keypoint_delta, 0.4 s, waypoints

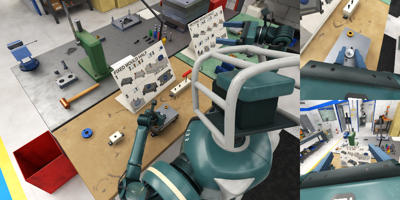R 287 415 691, -88 16 45, 44 -8 89, 110. L 40 876 604, 41 67 62, 84 0 -55, 27. Base. Camera 948, -2 77 63, 100 3 0

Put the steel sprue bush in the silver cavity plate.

R500500500 L500500500532501479464501520 B500500500
